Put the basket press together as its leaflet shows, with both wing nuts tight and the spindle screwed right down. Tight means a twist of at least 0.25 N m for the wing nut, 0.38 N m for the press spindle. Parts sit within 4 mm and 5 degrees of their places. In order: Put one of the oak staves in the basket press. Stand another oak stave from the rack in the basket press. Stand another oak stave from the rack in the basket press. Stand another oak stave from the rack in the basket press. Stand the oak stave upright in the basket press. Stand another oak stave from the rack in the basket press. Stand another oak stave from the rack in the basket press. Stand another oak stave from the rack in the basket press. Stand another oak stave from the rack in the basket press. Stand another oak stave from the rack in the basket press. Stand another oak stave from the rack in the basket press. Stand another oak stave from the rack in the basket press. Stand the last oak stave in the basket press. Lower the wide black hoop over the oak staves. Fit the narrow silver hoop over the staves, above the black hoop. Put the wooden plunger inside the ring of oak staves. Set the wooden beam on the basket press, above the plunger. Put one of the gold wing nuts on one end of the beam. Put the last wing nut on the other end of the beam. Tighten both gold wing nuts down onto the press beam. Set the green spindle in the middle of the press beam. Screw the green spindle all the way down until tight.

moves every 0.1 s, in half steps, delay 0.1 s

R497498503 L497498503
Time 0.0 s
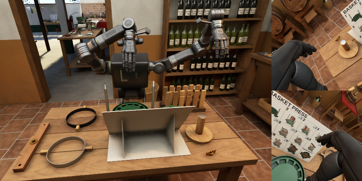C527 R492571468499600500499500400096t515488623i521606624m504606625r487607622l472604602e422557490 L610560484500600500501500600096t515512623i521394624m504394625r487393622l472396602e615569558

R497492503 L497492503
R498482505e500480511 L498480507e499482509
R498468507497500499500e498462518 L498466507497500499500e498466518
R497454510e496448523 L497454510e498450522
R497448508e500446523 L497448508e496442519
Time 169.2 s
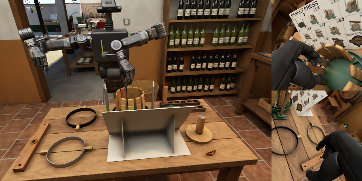C527 R357580487499600499571500430036t514512624i515581625m507544574r490540566l478539560e311562568 L483600480501600498443502582024t515473624i524434626m507434625r490460566l478461560e542533531

L528490513500540500500
L529492514501540502500
L529492514501538502500
L529492514500540500500
L529494514500540500500
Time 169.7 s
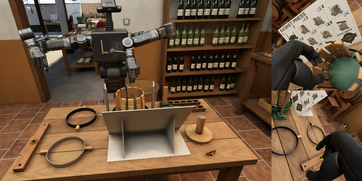C527 R358580487499600499571500430036t514512624i515581625m507544574r490540566l478539560e311562568 L490598483500600498475502597024t515473624i524434626m507434625r490460566l478461560e557535542

L529496514500540500500
L528496513501538502500
L528496513501540502500
L529496514500540500500e538512550
L531496514500540500500e534508549
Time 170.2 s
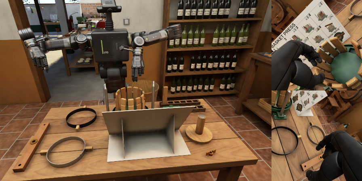C527 R357580487499600499571500430036t514512624i515581625m507544574r490540566l478539560e311562568 L497597486499600499511501599024t515473624i524434626m507434625r490460566l478461560e568539554

L530496512500540500500
L530496512500540500500
L527500513500538500500
L518500508500524500500
hold
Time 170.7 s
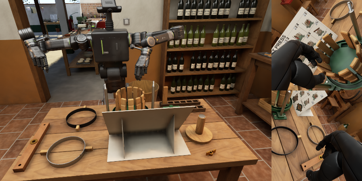C527 R358580487499600499571500430036t514512624i515581625m507544574r490540566l478539560e311562568 L504597490499600499543501590024t515473624i524434626m507434625r490460566l478461560e574542564

hold
hold
L501498502
L503498503500504500500
L514500508500516500500
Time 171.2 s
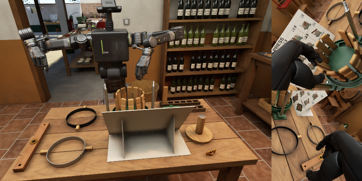C527 R358580487499600499571500430036t514512624i515581625m507544574r490540566l478539560e311562568 L504597490500600499545501589024t515473624i524434626m507434625r490460566l478461560e575542564

L523502510500530500500
L528504513500538500500
L529504514501540502500
L529504514501540502500
L530502512500542500500
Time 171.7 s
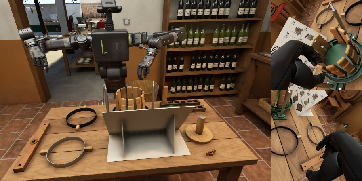C527 R358580487499600499571500430036t514512624i515581625m507544574r490540566l478539560e311562568 L510598493499600499568501573024t515473624i524434626m507434625r490460566l478461560e578546570

L528502513499542498500
L528502513500540500500
L528506513500540500500e501506502
L528506513500540500500e499502496
L526506511499540498500
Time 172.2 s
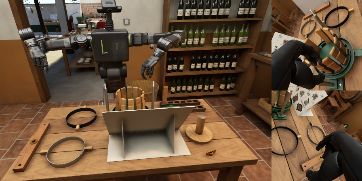C527 R358580487499600499571500430036t514512624i515581625m507544574r490540566l478539560e311562568 L517599496499600499590501544024t515473624i524434626m507434625r490460566l478461560e578549571

L526506511502540499500
L526508511502540499500
L528508511500540500500
L527508513500540500500
L527508515500540500500
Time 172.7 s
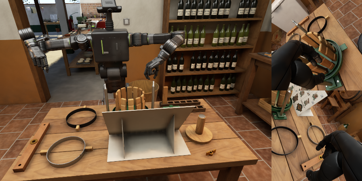C527 R358580487499600499571500430036t514512624i515581625m507544574r490540566l478539560e311562568 L524601499499600500600501510024t515473624i524434626m507434625r490460566l478461560e578551568

L527506513499540498500
L527508513499540498500
L524508512500540500500e493494481
Re500500500 L525510514502540499500
L525510514501540497500
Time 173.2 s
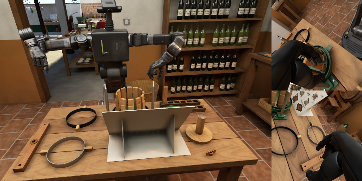C527 R358580487499600499571500430036t514512624i515581625m507544574r490540566l478539560e311563568 L530603502499600500596501474024t515473624i524434626m507434625r490460566l478461560e576551564

L524510512499540498500
L525514514500540500500
L525512514500540500500
L524512512500540500500
L524512512500540500500
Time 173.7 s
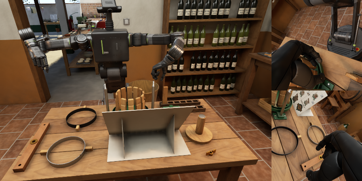C527 R358580487499600499571500430036t514512624i515581625m507544574r490540566l478539560e311562568 L537607506500600500581500441024t515473624i524434626m507434625r490460566l478461560e574552560

L524514512500540500500
L524516512499540498500
L523516510501540497500
L523514510501540497500
L521516511500538500500
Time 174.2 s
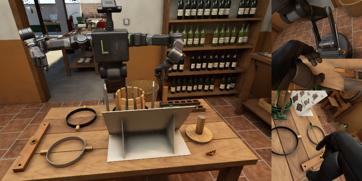C527 R358580487499600499571500430036t514512624i515581625m507544574r490540566l478539560e311562568 L543611508500600500555500416024t515473624i524434626m507434625r490460566l478461560e572554557

L522518513500540500500e497502493
Re499500498 L522520513500540500500e496500495
L521520511500540500500e499502496
Re499492503 L518520508500538500500e497502499
L516522509499534498500e499506498
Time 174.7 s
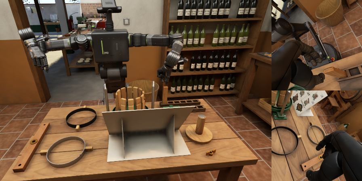C527 R358580487499600499571500430036t514512624i515581625m507544574r490540566l478539560e311563568 L548616511499600500522500402024t515473624i524434626m507434625r490460566l478461560e572555556

L508510505499522498500
hold
L501498502
hold
L501502502
L497522499499500503500
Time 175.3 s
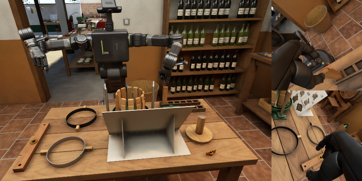C527 R358580487499600499571500430036t514512624i515581625m507544574r490540566l478539560e311562568 L550618512500600500509500400024t515473624i524434626m507434625r490460566l478461560e572555556

L497542497t500497500i500504500m500503500
L497550499t500495500i500506500m500505500
L498544501i500506500m500505500
L501528502t500496500i500506500m500506500
Lt500496500i500506500m500506500
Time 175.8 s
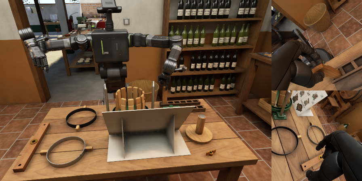C527 R358580487499600499571500430036t514512624i515581625m507544574r490540566l478539560e311562568 L549628512499600500509500400014t515468624i524440626m507439626r490460566l478461560e571559555

Lt500496500i500507500m500506500
Lt500501500i499502500m500506500
L500500500t501494498i499504498m499503498
Lt502483494i498508496m499506496r500500498l501500498
Lt503473490i497511495m499509494r500500497
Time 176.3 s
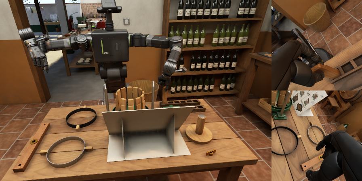C527 R358580487499600499571500430036t514512624i515581625m507544574r490540566l478539560e311562568 L549629512499600499509499400008t515468625i524445626m506445626r490460566l478461559e571559555

L501496502t503473489i497512495m499510494r500500497l501500497
L501478502i497513495r500500497
L501460502t503475490m499511495r500500497l501500498e502478506
L501454502r500500497l500500498
L499458503m500511494r500500497l500500498
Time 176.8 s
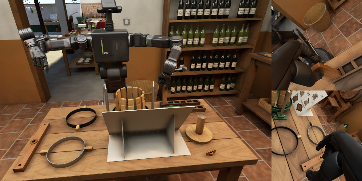C527 R358580487499600499571500430036t514512624i515581625m507544574r490540566l478539560e311561568 L549624512499600499509499400006t514465624i524445626m506444625r490460561l479461556e571556555

L499478503
Lr500499497l500499498
hold
hold
L501498502r500499499l500499498
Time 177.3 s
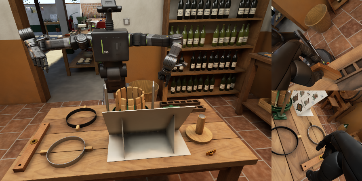C527 R358580487499600499571500430036t514512624i515581625m507544574r490540566l478539560e311561568 L549620512499600499509499400006t514465624i524445626m507444625r490459557l478459552e572555556

hold
L500478500500494500500
L499446496500482500500r499499499
L494418496500472500500
Re499500498 L487402494500464500500e500454506
L479398491500462500500e496450501
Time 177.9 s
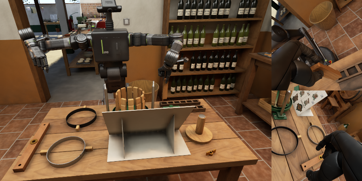C527 R358580487499600499571500430036t514512624i515581625m507544574r490540566l478539560e311561568 L548608511499600499523500403006t514465624i524445626m507444625r490458556l478459551e572550557

Re500506496 L472396487500460500500e495454498
L464402484503460501500e490462495
L456410481503460501500
L446414476500460500500
L438422472500460500500
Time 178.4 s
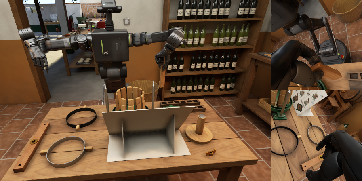C527 R358580487499600499571500430036t514512624i515581625m507544574r490540566l478539560e311562568 L539583507499600500556500417006t514465624i524445626m507444625r490458556l478459551e569540555

L432430468501460502500
L425436462501460502500e472466477
L422442459500460500500e468468474
L420450460500460500500e470478473
L418458459499460503500e470482473
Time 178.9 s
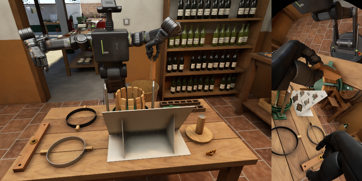C527 R358580487499600499571500430036t514512624i515581625m507544574r490540566l478539560e311562568 L520567497500600500582500442006t514465624i524445626m507444625r490458556l478459551e562533548

L416462455499460503500e466478472
L415466451498460501500e459472471
L414470450498460501500
L415478447498460501500
L415488445498458501500
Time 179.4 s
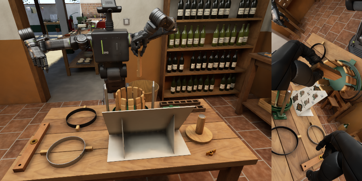C527 R357580487499600499571500430036t514512624i515581625m507544574r490540566l478539560e311562568 L495558483499600500597501478006t514465624i524445626m507444625r490458556l478459551e551527541

L414500443498458501500
L415514445498460501500
L422534449498460501500
L433554455498460501500e474504482
L450574466498460501500e488506490
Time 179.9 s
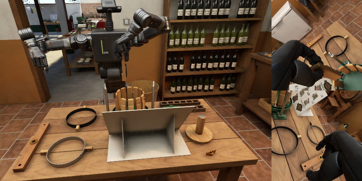C527 R357580487499600499571500430036t514512624i515581625m507544574r490540566l478539560e311562568 L476562470499600500599501510006t514465624i524445626m507444625r490458556l478459551e540526533

L467588476498460501500e500512494
L483598485498460501500e511516500
L495604491496460501500e514512503
L500608496496462501500e511510502
L504608499498466501500e504508499
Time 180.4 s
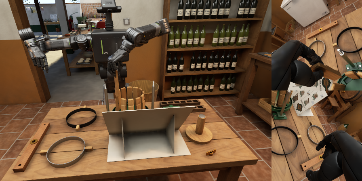C527 R358580487499600499571500430036t514512624i515581625m507544574r490540566l478539560e311562568 L468586464498600499589502545006t514465624i524445626m507444625r490458556l478459551e541529532

L504600500498474501500
L503586503500484500500
L502568506
L502558506497498499500
L502540506
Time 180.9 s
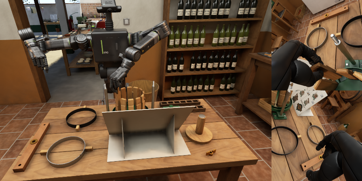C527 R357580487499600499571500430036t514512624i515581625m507544574r490540566l478539560e311562568 L469608464498600499581502559006t514465624i524445626m507444625r490458556l478459551e540534530

Le492498497
L503502503500500500500
hold
hold
hold
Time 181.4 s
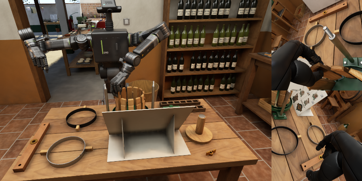C527 R357580487499600499571500430036t514512624i515581625m507544574r490540566l478539560e311562568 L469612464499600498581502559006t514465624i524445626m507444625r490458556l478459551e540534530

hold
L501504504
L501512504
L501518504
L501518504
L500520504
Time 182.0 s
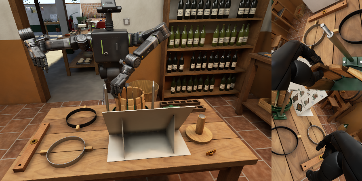C527 R357580487499600499571500430036t514512624i515581625m507544574r490540566l478539560e311562568 L469616465499600498581502559006t514465624i524445626m507444625r490458556l478459551e540536529

L500522504t504475490m498511495r500499499
L501526502
L503526503
L503518503
hold
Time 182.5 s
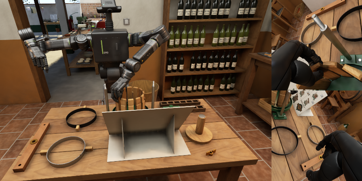C527 R357580487499600499571500430036t514512624i515581625m507544574r490540566l478539560e311562568 L468622465499600498581502559006t514465624i524445626m505444625r490457556l478459551e539539528

hold
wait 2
Rt501498501i501504501m499500505
Rt501490501i503512501m498505523
Rt500482500i505516500m498528544
Rt500480498i504518498m501552543
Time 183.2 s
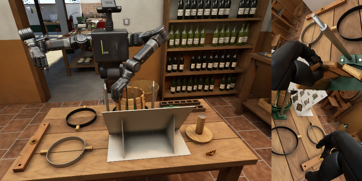C527 R357580487499600499571500430055t515502626i519595626m505548600r490540566l478539560e311562568 L469622465499600498581502559006t514465624i524445626m505444625r490457556l478459551e539539528

Rt500486498i504510499m502552526
Ri504506498m501536506
Rm500517500
hold
R503502501t500502501i501499500m500496500 Lt503481493i498510496m500508496
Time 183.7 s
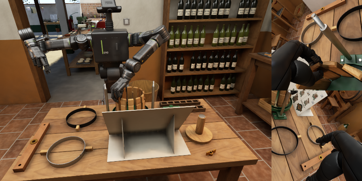C527 R357580487499600499571500430096t515488623i523602626m506606625r490540566l478539560e311562568 L468622465499600498581502559006t514465624i524445626m505444625r490457556l478459551e539539528

R508524493502504499500t500507501i500494500m500488500 Lt501493498i499503499m500503499
R513552484504508499500t500511501i500492499m500488500 Lt500501500i500499500m500499500
R521576477505514496500t500513501m500488500 Lt500501500i500499500m500499500
R525586471506518493500i500492499m500488500 L501498502t500501500i500498500m500498500
R527592470505520492500i500495500m500495500 L501484502t500502500i500498500m500498500
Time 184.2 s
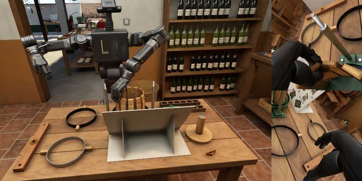C527 R361594483502600503565501424071t515503626i523591625m506588625r490540566l478539560e312566566 L469622465499600498581502559011t514468624i524443626m505442625r490457556l478459551e539539528

R526594473505520492500t500503498i500494500m500495500 L501468502t501505500i500493500m500494500r500501501l500501501
R524594474503520492500t500501499i500499500m500499500 L503460503t501507500i500491500m500492500r500501502l501502503
R525594469503520492500t500503500i500496500m500495499r500500499l501500499 L501458504501498502500t501501500i500497500m501498500r500500505l500501504
R528594466503520492500m500499500r500499500l501500500 L497444503503488501500t500504500i500495500m501495500r500501504
R528594466503520492500t500503500i500499500r500499500 L491428504503476503500t500508500i500491499m501491500r500501507l501501505e493448516
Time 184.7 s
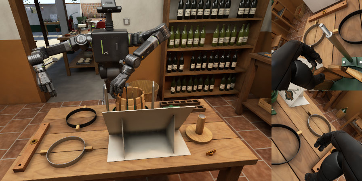C527 R368620474511599507550500413062t515506625i523584625m506582625r490540566l479539559e315576561 L468612465498600499579502562022t515473624i524435626m506436625r490458560l478460554e540533530

R527596470503520492500t500510500i500496500m500496500r500500499l500500499 L478410509503466503500t500514500i500485499m500485500l501501504e487442516
R526594473503520490500t500501500i501500500m500501500r500501500l499500500 L465408516506462504500t500515500i500485500m500485500l501501504e480442516
R527594475503520490500t500503500i500498500m500499500l499500500 L446418521504460505500t500510500r500500502e461438511
R524596478503518492500t500498500i500501500m500503500r500500501l500500501 L430442525504460505500l500500501e439440504
R521580481502514495500i500501500m500501500 L416472526504460505500e424456493
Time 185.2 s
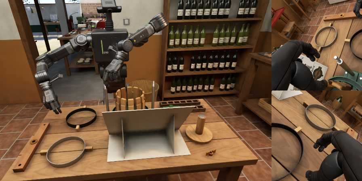C527 R374645467520598508535501406056t515511625i523582625m506582625r490540566l478539560e322590556 L457592469495600501555502584058t515490624i524417626m506417625r490459566l479461559e532518533

R516562485l501500500 L408498529504460505500e421478483
R510532492497504499500 L411524530505460507500e428510470
L420540531503460507500e440540461
L431558533503458507500e445558457
L441570536501458508500e445572457
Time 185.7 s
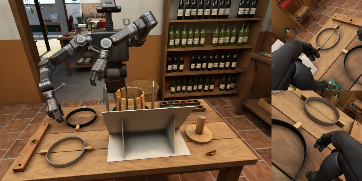C527 R377654465522597507531500405058t515510625i524583625m506583625r490540566l479539560e326595554 L435600476490599502522501598058t515490624i524417626m506417625r490459566l478461560e515522526

L454578535501460508500e443568464
L467590536501460508500e440562472
L481594535500460506500e449574474
L491598533498460507500e468608474
L504600533498460507500e491636478
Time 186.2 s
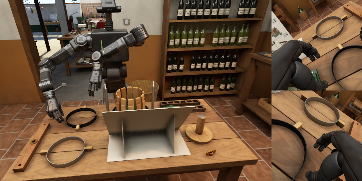C527 R376654465522597507531500405058t515510625i524583625m506583625r490540566l479539560e326595554 L426623484484599497486501599058t515490624i524417626m506417625r490459566l478461560e503542518

L512598530498460507500e491634488
L515598528498460507500e494632500
L514594525498462507500e494636513
L511586517498466505500e494632524
L508572510497470503500e491608527
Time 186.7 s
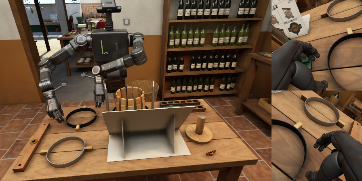C527 R376653465522597507531500405058t515510625i524583625m506583625r490540566l479539560e326595554 L429647490480597490454500589058t515490624i524417626m506417625r490459566l478461560e502577519

L504544505499482503500e490566519
L501514502
hold
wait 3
R503496503
hold
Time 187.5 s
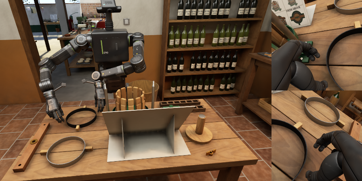C527 R376653465522597507531500405058t515510625i524583625m506583625r490540566l479539560e326595554 L429653490480597488447500585058t515490624i524417626m506417625r490459566l478461560e501585521

R501496504
R501496504
hold
hold
R498514501 L505516502500498500500e502524510
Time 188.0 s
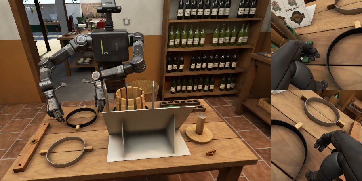C527 R377653465522597507531500405058t515510625i524583625m506583625r490540566l479539560e325595555 L429653490480597488447500585058t515490624i524417626m506417625r490459566l478461560e501585521

R496530500500498500500 L509532501e505542518
R498538501 L510538498
R500532500 L506532498
R500518500 L504518500
L501506504498500501500
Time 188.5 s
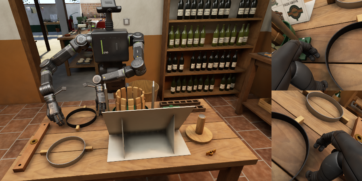C527 R376661465522597508532500405058t515510625i524583625m506583625r490540566l479539560e328598554 L430661490480597488446499584058t515490624i524417626m506417625r490459566l478461560e502592524

L503498501
hold
R503498503 L500498500
R511498506 L493498498
R519500510 L486498497e483514506
